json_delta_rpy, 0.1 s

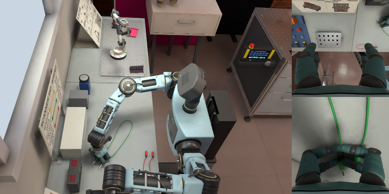R 485 41 -7, -5 -5 -100, -71 70 0, 0, tips 19 -4 108, 19 6 109, -19 11 106, -19 -12 107. L 397 428 386, 0 0 -100, 0 -100 0, 112, tips 19 66 131, 19 -66 131, -19 -66 131, -19 66 131. Base. Camera 390 742 1358, -11 -64 -76, -99 6 9

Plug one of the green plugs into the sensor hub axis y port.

{"right": {"position": {"x": -2.2, "y": -6.7, "z": 10.4}, "rotation": {"roll": -0.1, "pitch": -0.4, "yaw": -2.6}}}
